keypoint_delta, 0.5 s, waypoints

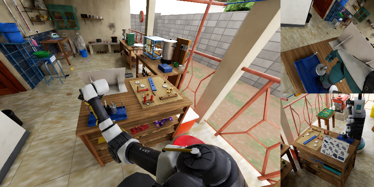R -287 484 478, 0 100 0, -73 0 68, 57, tips 15 11 124, 23 83 126, 6 82 125, -10 41 65, -22 40 58. Base. Head -40 36. Camera 1432, 2 62 79, 100 -4 0

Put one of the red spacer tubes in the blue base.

R544472515495499504507499494t501509499i500496500m500496499r500499500l501500501 B500500500
